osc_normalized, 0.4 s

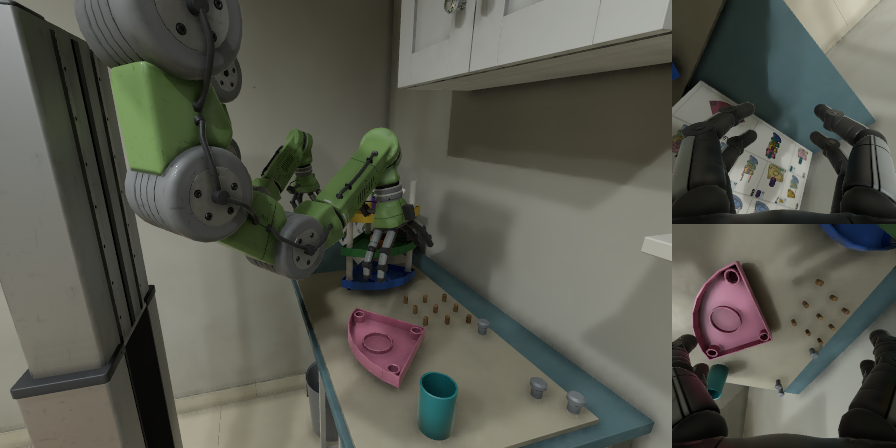R 470 40 174, 20 -10 -98, 86 50 12, 126, tips 19 -96 131, 18 95 133, -18 95 133, -18 -96 133. L 357 527 168, 16 14 -98, -66 75 0, 66, tips 18 41 147, 18 -41 147, -18 -41 147, -18 41 147. Base. Camera 147 -586 478, 25 92 -29, 96 -26 0

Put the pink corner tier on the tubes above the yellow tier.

[-0.261, -0.343, -0.407, -0.060, 0.136, -0.592, -1.00, 0.000, 0.000, 0.000, 0.000, 0.000, 0.000, 0.000, 0.000, 0.000, 0.000, 0.000, 0.000, 0.000, 0.000, 0.000, 0.000, 0.000, 0.000, -0.05, 0.000, 0.000, 0.000, 0.000, 0.000, 0.000, 0.000, 0.000, 0.000, 0.000, 0.000, 0.000, 0.000, 0.000, 0.000]
